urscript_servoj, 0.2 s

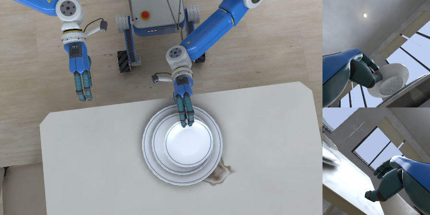R joints 16 79 -40 139 -22 -60 95, 537 -256 850, 72 0 -69, 69 0 72, 51, tips 15 14 124, 21 80 125, 4 80 125. L joints 30 17 -50 86 -90 -59 107, 666 10 839, 99 0 -13, -13 0 -99, 0, tips 15 -40 122, 20 -51 125, 2 -51 124. Torso joints 456. Base. Camera 723 -72 1768, -12 2 -99, 13 99 1
servoj([0.2772, 1.3745, -0.6957, 2.4267, -0.3794, -1.0510, 1.6534]) # right
rq_move(120) # right
set_thumb([0.015, 0.014, 0.124]) # right
set_index([0.021, 0.080, 0.125]) # right
set_middle([0.004, 0.080, 0.125]) # right
servoj([0.5277, 0.2887, -0.8747, 1.5074, -1.5759, -1.0214, 1.8716]) # left
rq_move(255) # left
set_thumb([0.015, -0.040, 0.122]) # left
set_index([0.020, -0.051, 0.125]) # left
set_middle([0.002, -0.051, 0.124]) # left
set_torso([0.456])
set_base([0.000, 0.000, 0.0000])

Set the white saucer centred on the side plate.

servoj([0.2771, 1.3744, -0.6958, 2.4277, -0.3799, -1.0516, 1.6532]) # right
set_middle([0.004, 0.079, 0.125]) # right
servoj([0.5388, 0.2645, -0.8834, 1.4800, -1.5863, -1.0298, 1.8771]) # left
set_thumb([0.018, -0.071, 0.105]) # left
set_index([0.018, -0.024, 0.108]) # left
set_middle([0.005, -0.038, 0.116]) # left
